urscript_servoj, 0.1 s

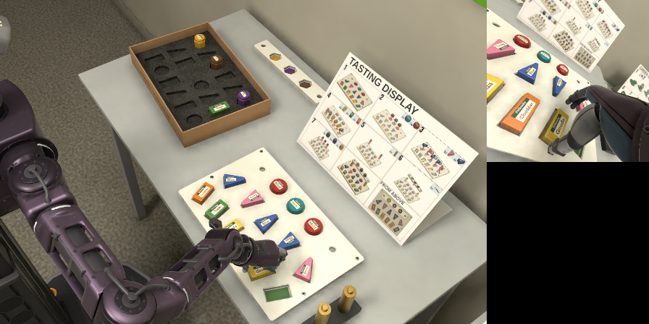R joints 88 90 -112 113 48 -41 58, 423 -404 48, 0 3 -100, 97 -22 -1, 68, tips 12 -1 105, 20 80 106, 5 79 105, -9 36 48, -18 34 44. Torso joints 699. Base. Camera 82 -838 1119, 34 52 -78, 83 -55 0
servoj([1.5295, 1.5697, -1.9594, 1.9637, 0.8362, -0.7108, 1.0090])
rq_move(39)
set_thumb([0.012, -0.001, 0.105])
set_index([0.020, 0.080, 0.106])
set_middle([0.005, 0.079, 0.105])
set_ring([-0.009, 0.036, 0.048])
set_little([-0.018, 0.034, 0.044])
set_torso([0.699])
set_base([0.000, 0.000, 0.0000])

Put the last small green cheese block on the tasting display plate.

servoj([1.5796, 1.5506, -1.8785, 2.0491, 0.8994, -0.8590, 1.0026])
rq_move(28)
set_thumb([0.012, -0.003, 0.105])
set_index([0.020, 0.082, 0.106])
set_middle([0.005, 0.082, 0.105])
set_ring([-0.009, 0.035, 0.053])
set_little([-0.018, 0.034, 0.046])
set_base([0.000, 0.000, 0.0001])
